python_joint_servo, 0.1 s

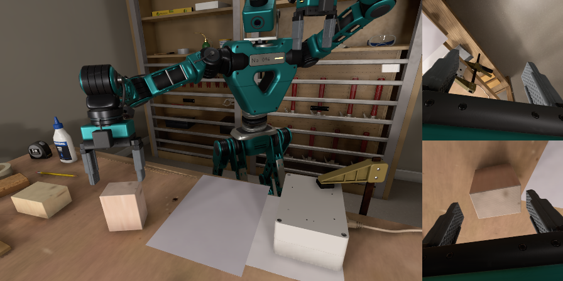R joints 41 72 -20 74 -111 99 -172, 434 -586 983, 13 -3 -99, 30 95 1, 94. L joints 123 11 -79 87 -57 106 -96, 347 -11 1226, 0 0 -100, 0 100 0, 94. Torso joints 206. Camera 936 -525 1250, -88 29 -39, 33 94 -6
right.servo_j([0.716, 1.255, -0.350, 1.288, -1.932, 1.730, -3.009])
right.gripper.move(0.094)
left.servo_j([2.144, 0.195, -1.384, 1.525, -0.999, 1.857, -1.672])
left.gripper.move(0.094)
torso.move(0.206)

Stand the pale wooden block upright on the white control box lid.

right.servo_j([0.766, 1.220, -0.373, 1.256, -1.971, 1.742, -3.019])
